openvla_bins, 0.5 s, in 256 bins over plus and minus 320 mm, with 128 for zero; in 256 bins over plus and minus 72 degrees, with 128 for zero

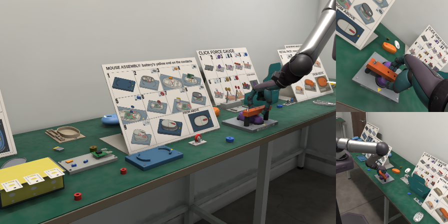R 356 -11 1243, -12 92 37, -65 -36 67, 37, tips 14 21 124, 24 72 125, 6 73 125, -10 41 62, -21 40 56. Base. Camera 1187, 1 -96 -27

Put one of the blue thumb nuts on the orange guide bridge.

123 111 116 126 129 127 97 128 128 128 128 128 128 128 128 128 128 128 129 128 128 129 128 128 128
